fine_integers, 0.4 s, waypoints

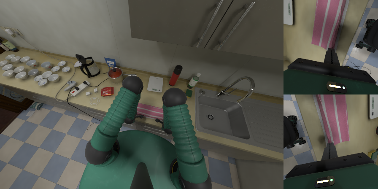R 397 -120 33, 48 2 -88, 88 2 48, 2. L 392 156 34, 48 1 -88, -88 -2 -48, 2. Base. Camera 100 18 914, 50 13 -86, 25 -97 0
39695,-11992,3292,19179,19730,5055,202,39177,15593,3429,-19617,19172,-4948,192,0,0,0

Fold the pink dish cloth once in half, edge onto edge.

39044,-11993,2422,18997,19561,5273,160,38475,15576,2542,-19446,19018,-5199,72,-5,-12,0
